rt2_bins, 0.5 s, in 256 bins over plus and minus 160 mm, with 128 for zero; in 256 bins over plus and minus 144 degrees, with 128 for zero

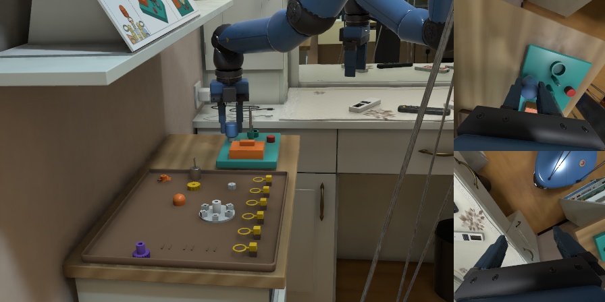R 333 -391 157, 0 0 -100, 0 100 0, 94. L 549 -37 63, 0 0 -100, -90 -45 0, 32. Base. Camera -92 1110 481, 47 -81 -34, -87 -48 -5

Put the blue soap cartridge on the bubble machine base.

0 128 128 128 128 128 128 0 128 128 127 128 128 73 177 128 128 128
